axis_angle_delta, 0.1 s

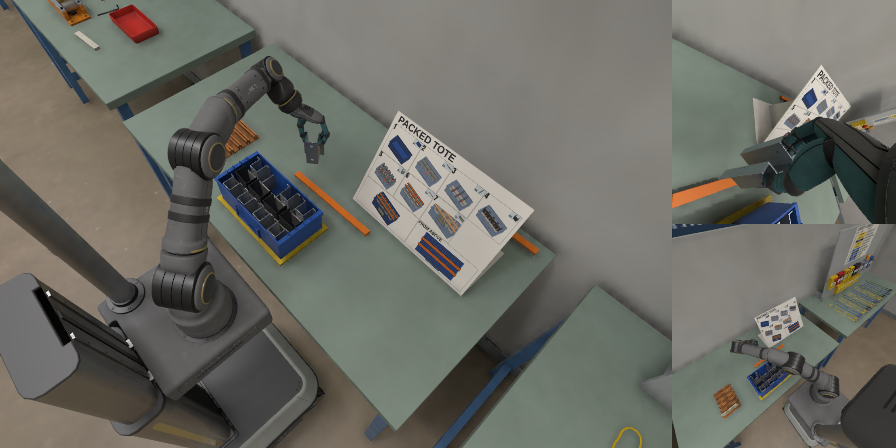R 545 174 196, -13 -12 -98, 65 -76 0, 29, tips 13 17 105, 18 58 105, 3 59 105. Base. Camera 61 -450 1031, 36 39 -85, 74 -67 0

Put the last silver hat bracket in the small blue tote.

position: -2.2 0.6 0.4; rotation: -0.01 0.00 -1.00 10.0; gripper: 1.4; thumb: 0.2 2.0 -0.5; index: -0.1 -1.3 -0.4; middle: 0.0 -0.7 -0.2
base: 0.0 0.0 0.0
